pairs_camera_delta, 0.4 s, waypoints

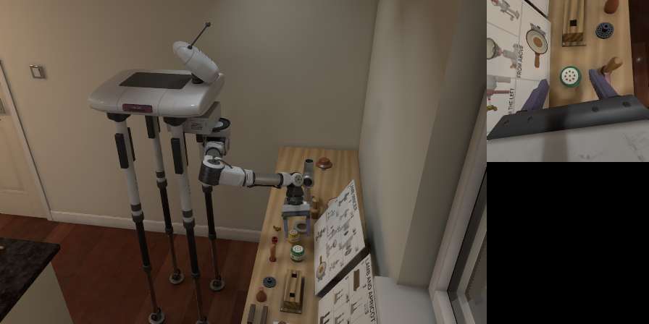R 223 298 1694, 5 99 -15, -100 5 -1, 78. Base. Camera 1235, -3 -86 -51

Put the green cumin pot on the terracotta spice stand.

position x=+0 y=+11 z=+1 | base forward=+0 left=+0 turn_left=+0.0
